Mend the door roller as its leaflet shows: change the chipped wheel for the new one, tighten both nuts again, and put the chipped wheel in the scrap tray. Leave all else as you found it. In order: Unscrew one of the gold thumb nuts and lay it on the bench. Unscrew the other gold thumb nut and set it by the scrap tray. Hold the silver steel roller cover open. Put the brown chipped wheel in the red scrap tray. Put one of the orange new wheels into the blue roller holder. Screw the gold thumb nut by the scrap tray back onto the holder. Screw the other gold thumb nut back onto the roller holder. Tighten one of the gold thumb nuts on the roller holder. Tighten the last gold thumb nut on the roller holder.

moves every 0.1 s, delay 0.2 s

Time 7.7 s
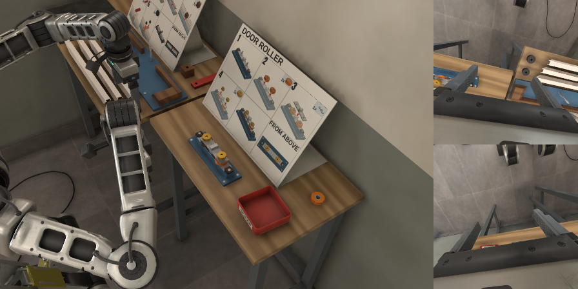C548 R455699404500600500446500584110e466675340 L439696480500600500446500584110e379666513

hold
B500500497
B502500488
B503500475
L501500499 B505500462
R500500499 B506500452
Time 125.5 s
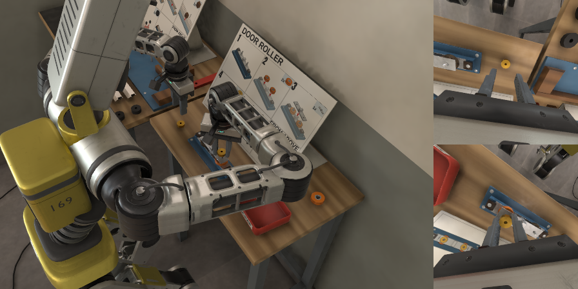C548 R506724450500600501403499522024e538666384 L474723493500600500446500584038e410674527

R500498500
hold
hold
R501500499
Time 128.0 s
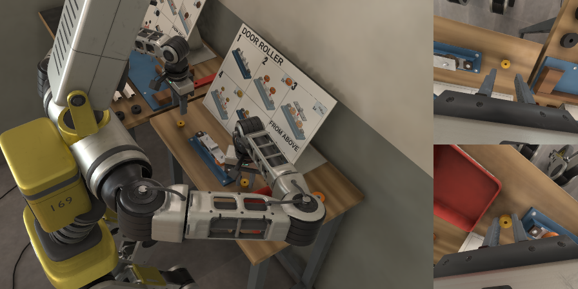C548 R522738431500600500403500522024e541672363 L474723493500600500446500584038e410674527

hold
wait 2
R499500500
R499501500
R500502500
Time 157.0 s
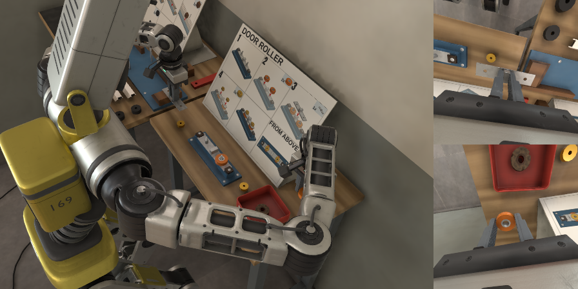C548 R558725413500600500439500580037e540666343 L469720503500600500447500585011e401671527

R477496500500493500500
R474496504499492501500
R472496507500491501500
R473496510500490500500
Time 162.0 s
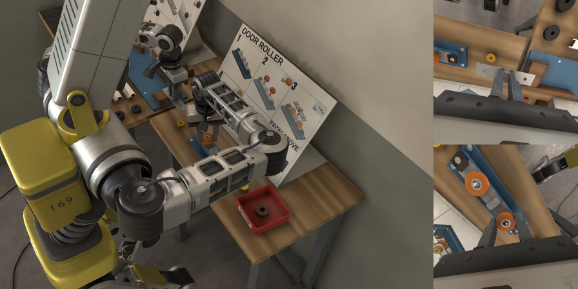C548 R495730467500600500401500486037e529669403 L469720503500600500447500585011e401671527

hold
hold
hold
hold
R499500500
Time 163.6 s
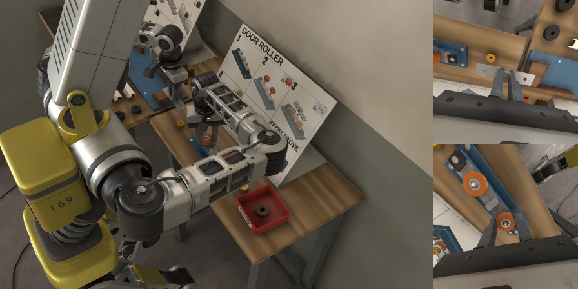C548 R495731467500600500401500485037e529670403 L469720503500600500447500585011e401671527

R500503499
R500503500
hold
R499502500
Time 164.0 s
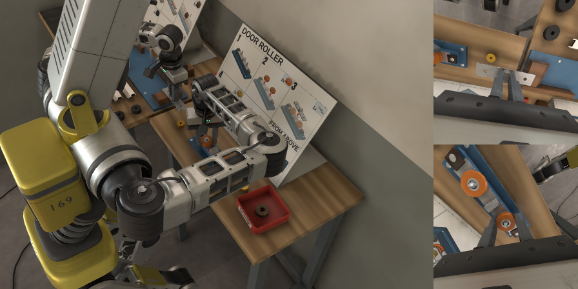C548 R495733467500600500401500485037e529671403 L469720503500600500447500585011e401671527

hold
R499502500
R500503500
R500500500
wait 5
R500500500500500500515
R500500500500500500510
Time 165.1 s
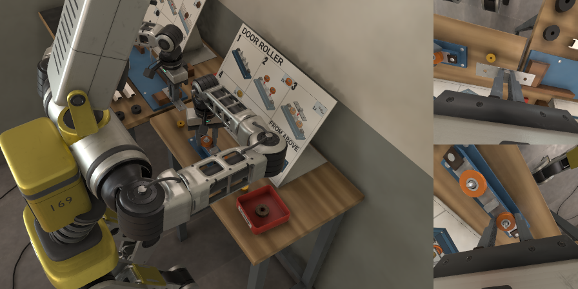C548 R495733467500600500401500485037e528671403 L469720503500600500447500585011e401671527

hold
hold
hold
R500498500
R500495500
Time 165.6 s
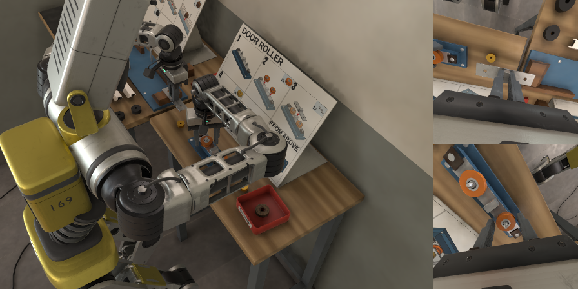C548 R495733467500600500401500485047e528671403 L469720503500600500447500585011e401671527

R500491500
R500487500
R499483501500501500500
R499482500
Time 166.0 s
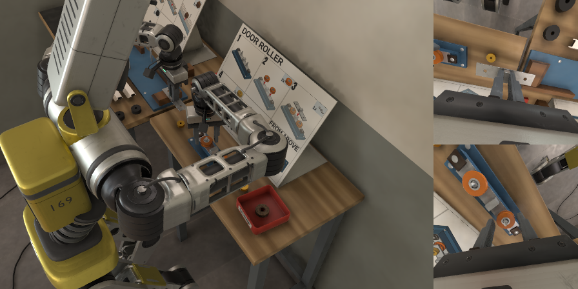C548 R495729467500600500401500485047e529669403 L469720503500600500447500585011e401671527

R502485497499501500500
R506490493500502500500
R510493486500504500500
R514494480500506500500
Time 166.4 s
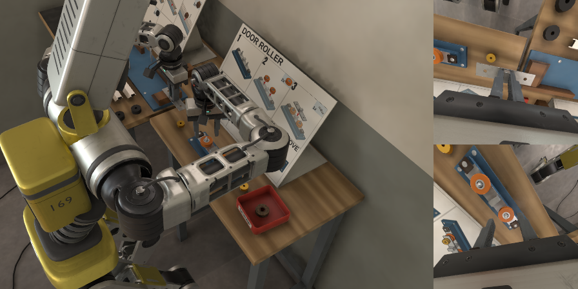C548 R495723466500600500401500486047e529666403 L469720503500600500447500585011e401671527

R516495476500506500500 L501500499
R516497474500507500503 L502500497
R516498475500507500500 L504500494
R516499477499505500496 L506499492
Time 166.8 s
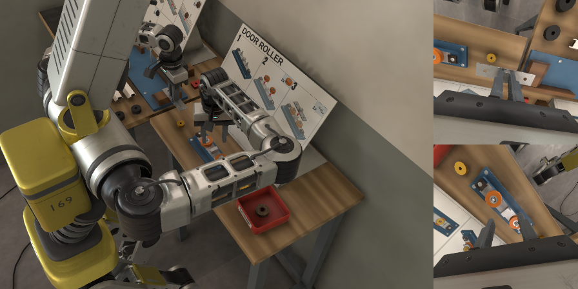C548 R502721456500600500400500496048e536665392 L470720502500600500447500585011e402672527

R516499478499505500500 L509500489
R515500479500505500500 L512501486
R515500479500505500500 L513501482
R515501479499505500497 L513501481
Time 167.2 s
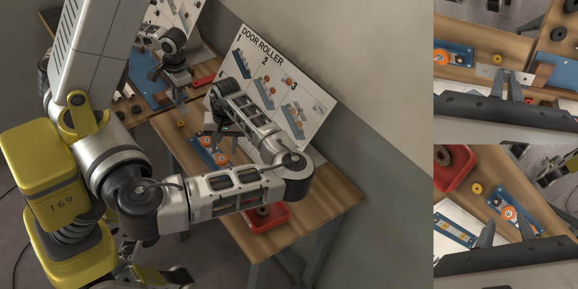C548 R508720447500600500400500504044e539664383 L473720498500600500447500585011e406672527

R515501479499504500507 L513501480
R515501479500504500500 L514501480
R515500480500504500500 L515501479
R515499481500504500500 L515501480
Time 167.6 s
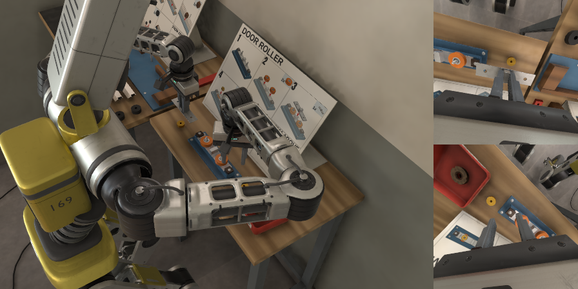C548 R516721437500600500401500511041e542664369 L479721489500600500447500585011e418675526

R516499481500504500500 L514501481
R516500480500504500496 L514501482
R515501480500504500500 L514501481
R514502482500504500497 L515501480
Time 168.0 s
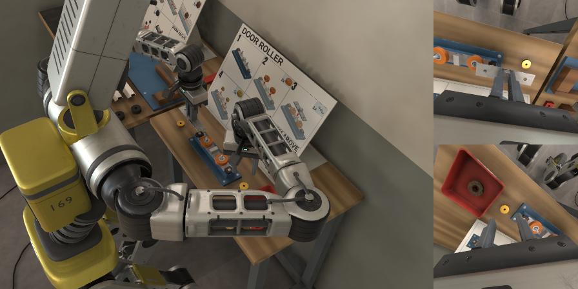C548 R522720428500600500402500518039e542664358 L485722480500600500447500585011e428677523

R511502485499503500500 L515501480e522499491
R509501488499502500500 L514501481
R506501492 L513501481
R503501495500501500500 L513501481
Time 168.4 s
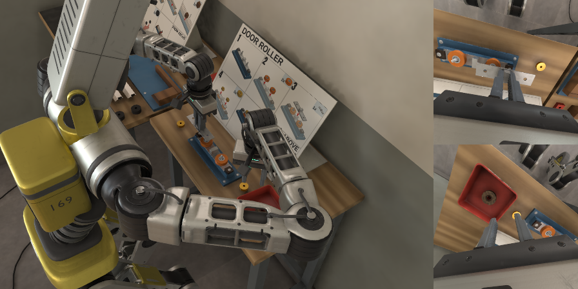C548 R528721421500600500402500522036e541664350 L492722472500600500447500585011e438677519

R501500498 L514501482
R500500499500500500503 L513502483
L510503485
R500500500500500500496 L508502488
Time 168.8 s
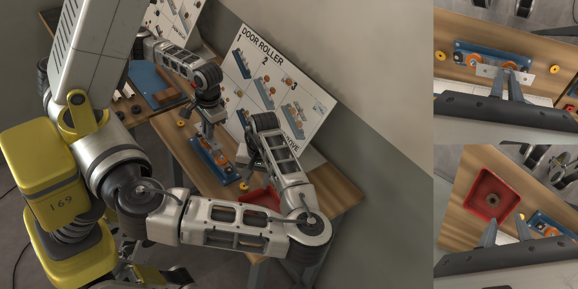C548 R528721420500600500403500523036e541664349 L497723464500600500447500585011e445678515

L505501492
L503500495
L502500496
L502501497
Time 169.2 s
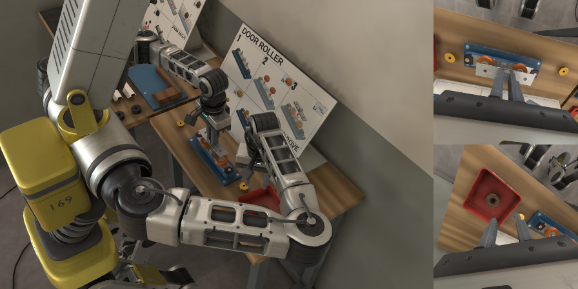C548 R528721420500600500403500523035e541664349 L500724460500600500447500585011e450679511

L501501498
L501501498
L501501498
hold
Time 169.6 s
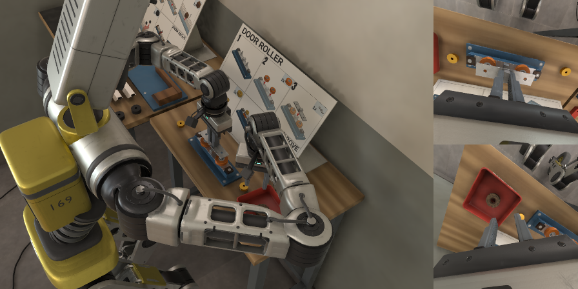C548 R528721420500600500403500523035e541664349 L501724458500600500447500585011e451679510

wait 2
L499501500
L499502500
L500503500
hold
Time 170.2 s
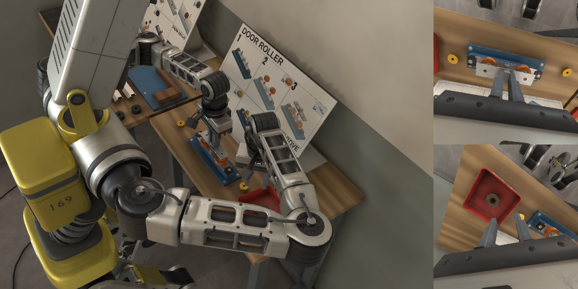C548 R528721420500600500403500523035e541664349 L501724458500600500447500585011e451679510

L500502500
L500503500
L500503500
L500503500
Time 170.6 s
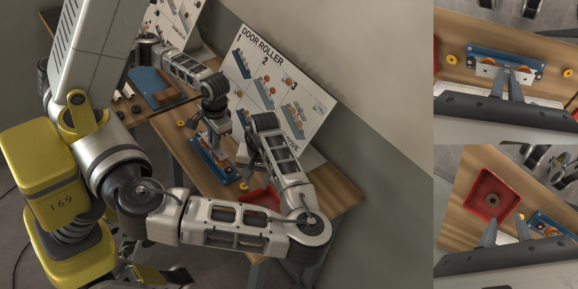C548 R528721420500600500403500523035e541664349 L501725458500600500447500585011e451680510

L500504500
L500503501
L500503501
L500503500
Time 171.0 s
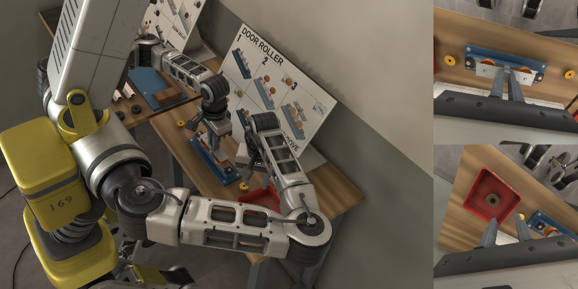C548 R528721420500600500403500523035e541664349 L501727458500600500447500585011e451681510

L500503500
L500502500
L500502500
hold
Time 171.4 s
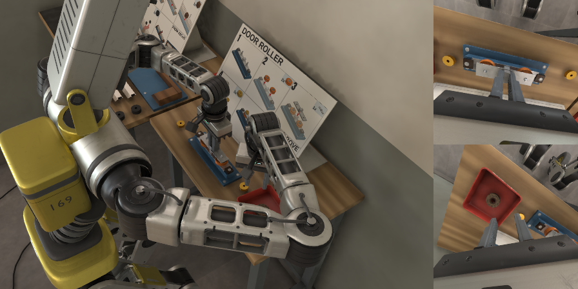C548 R528721420500600500403500523035e541664349 L501729458500600500447500585011e450681510

L500501500
L500502500
L500502500
L500503500
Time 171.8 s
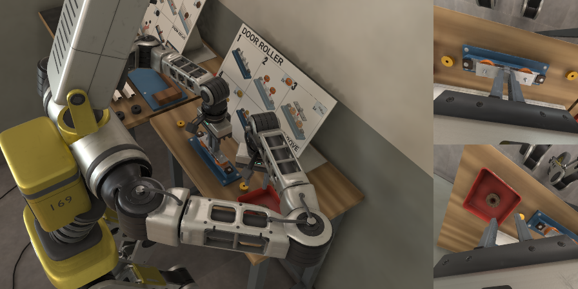C548 R528721420500600500403500523035e541664349 L501729458500600500447500585011e450681510

L500500500
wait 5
L500500500500500500514
L500500500500500500513
hold
hold
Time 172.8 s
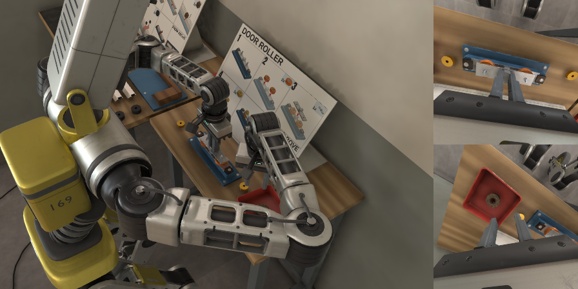C548 R528721420500600500403500523035e541664349 L501729458500600500447500585024e450681510

L500499500
L500498500
L500494500
L500490500
L500489500
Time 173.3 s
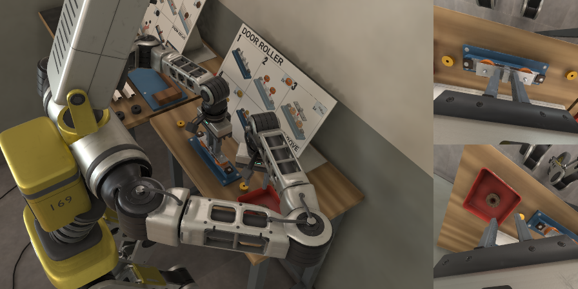C548 R528721420500600500403500523035e541664349 L501729458500600500447500585024e450681510

L500490501
L498492503
L495496506
L492499510500500500505
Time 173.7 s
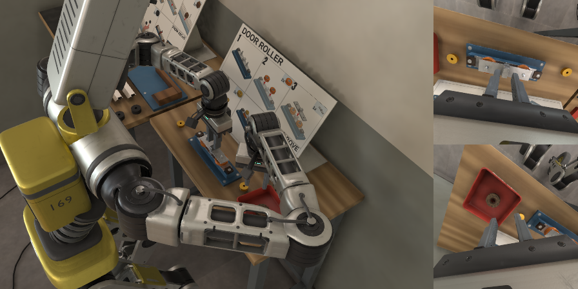C548 R528721420500600500403500523035e541664349 L500724459500600500447500585024e450679510

L490499513
L487499517
L486500520
L485500522
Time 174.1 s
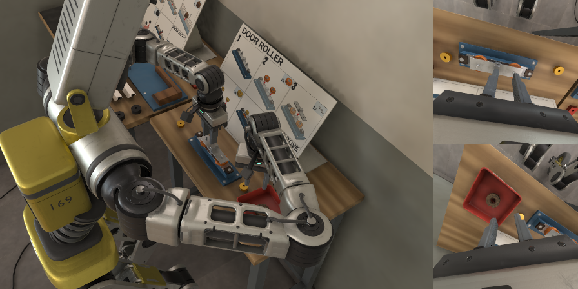C548 R528721420500600500403500523035e541664349 L497723463500600500447500585029e447679513

R499500501 L484501522
R497500504 L484501521500499501505
R496501506 L485500519
R495503508 L486500518500500500505
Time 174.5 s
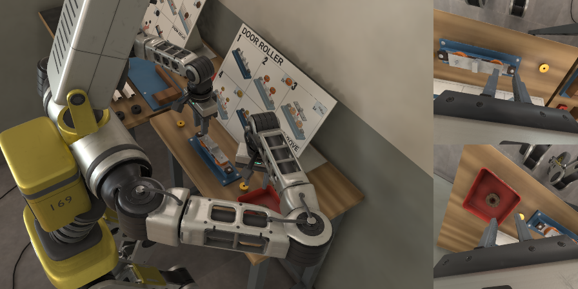C548 R528721420500600500403500523035e541664349 L489723474500600500446500584031e434678520

R495505510 L486501517
R494506511 L485503517
R493507512 L485505517
R494508512 L486507517
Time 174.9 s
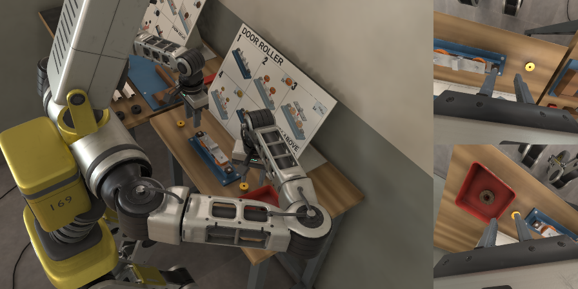C548 R526723424500600500403500523035e542665353 L484723481500600500446500584036e427678523

R494509510 L487509517
R495509508 L487511516
R496510506 L489512513e482498503
R497511505 L492513510
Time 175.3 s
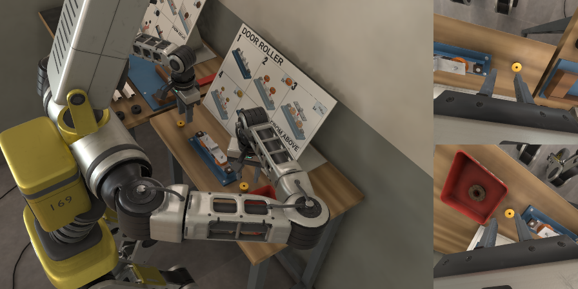C548 R523727429500600499403500523035e542668360 L477728489500600500446500584036e415678526

R498513503 L494514507
R498514502 L495516505
R499515502 L498518503
R500514502 L500517502
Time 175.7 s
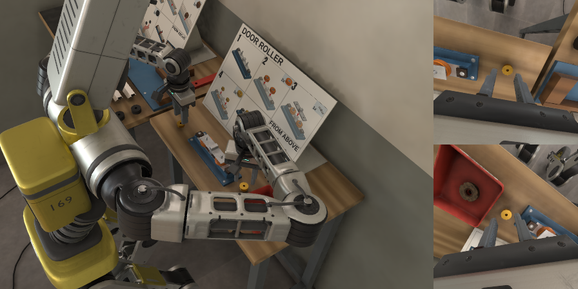C548 R522733431500600499403500523035e542670362 L474734493500600500446500584036e410679526

R500513500 L500514501
R499512499 L500509500
R500510500 L500506499
R500507500 L500503499500499500500
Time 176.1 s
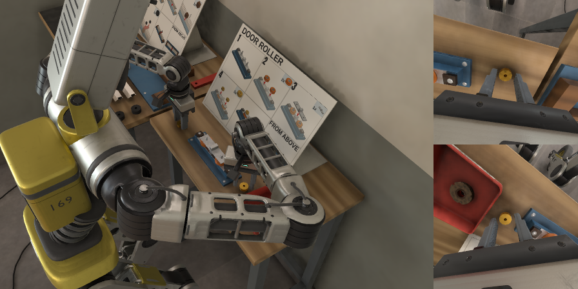C548 R522738431500600500403500523035e541673362 L474740493500600500446500584036e409681525

R500504500 L500501500
R500502500
hold
hold
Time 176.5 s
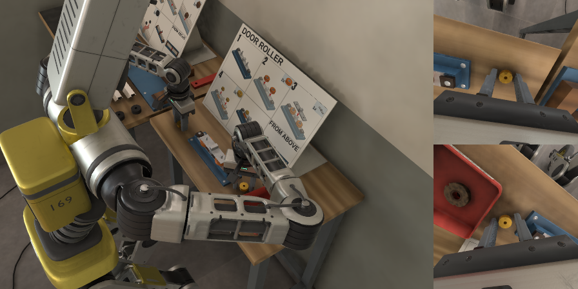C548 R522741431500600500403500523035e541674362 L474741493500600500446500584036e409681525

R500500500500500500503 L500500500500500500497
R500500501500500500484 L499500499500500500483
hold
L500500500
hold
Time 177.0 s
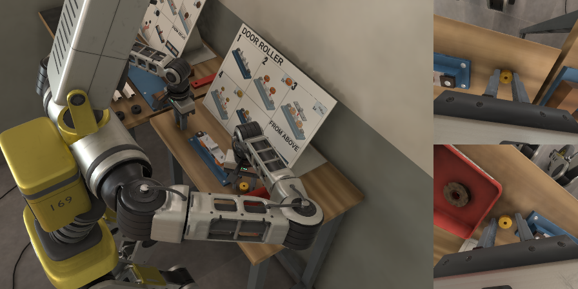C548 R522741431500600500403500523036e541674362 L474741493500600500446500584025e409681525

L500500500500500500494
R500499500500500500494
hold
hold
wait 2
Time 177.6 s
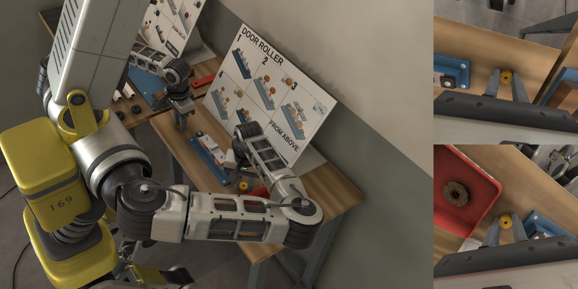C548 R522741431500600500403500523024e541674363 L474741493500600500446500584024e409681525

R501499500
R501497500
R500493500
R499489500
R500486500
R500484500
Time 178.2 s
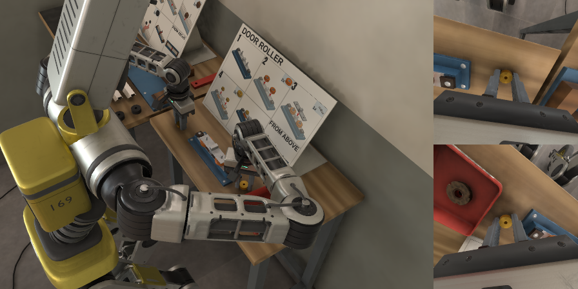C548 R522738431500600500403500523024e541674362 L474741493500600500446500584024e409681525

R500483501
R499482502
R496481505
R492482508
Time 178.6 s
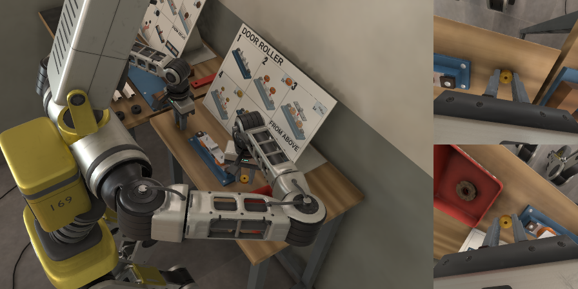C548 R522731431500600500403500523024e542671362 L474741493500600500446500584024e409681525

R489486511
R489490512
R489495513
R489499513
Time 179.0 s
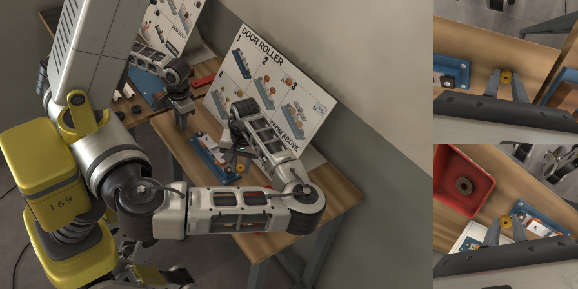C548 R518724435500600500403500523024e542667366 L474741493500600500446500584024e409681525

R489500514
R489500515
R488500514
R488500513
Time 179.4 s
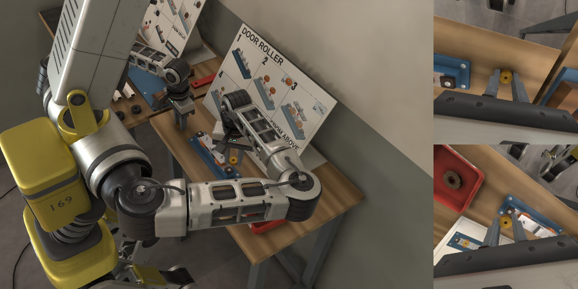C548 R513723442500600499403500523024e540667376 L474741493500600500446500584024e409681525

R490500511
R492500509
R495499506
R496499504
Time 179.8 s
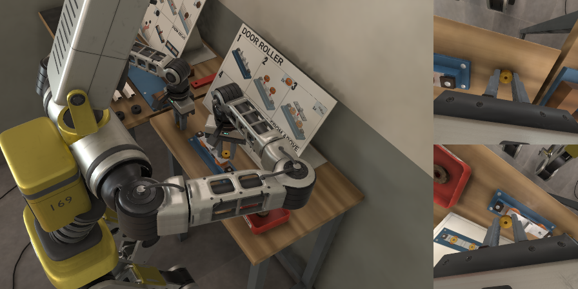C548 R508723447500600499403500523024e539668382 L474741493500600500446500584024e409681525

R497500504
R497502504
R498503503
R498502502
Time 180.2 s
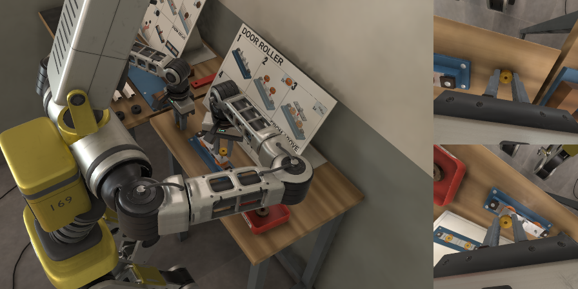C548 R507724449500600500403500523024e538668384 L474741493500600500446500584024e409681525

R498502501
hold
hold
R500500500
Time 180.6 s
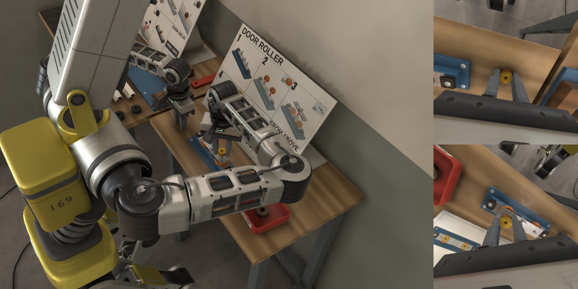C548 R506725450500600500403500523024e538668385 L474741493500600500446500584024e409681525

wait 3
R500502500
hold
R500502500
R500502501
R500503501
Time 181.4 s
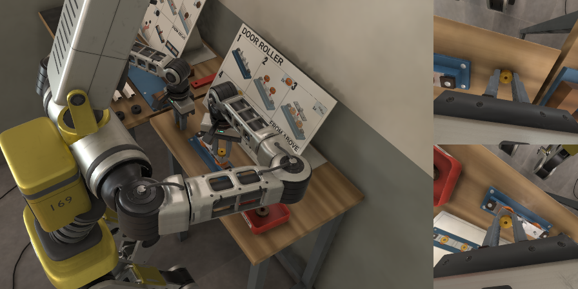C548 R506725450500600500403500523024e538669385 L474741493500600500446500584024e409681525

R500502500
R500502500
R500502500
R500502500
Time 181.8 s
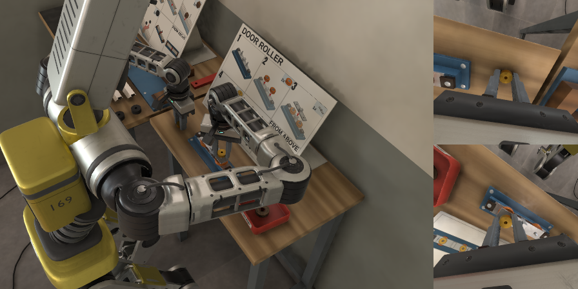C548 R506726450500600500403500523024e538669385 L474741493500600500446500584024e409681525

R500502500
hold
R500501500
R500502500
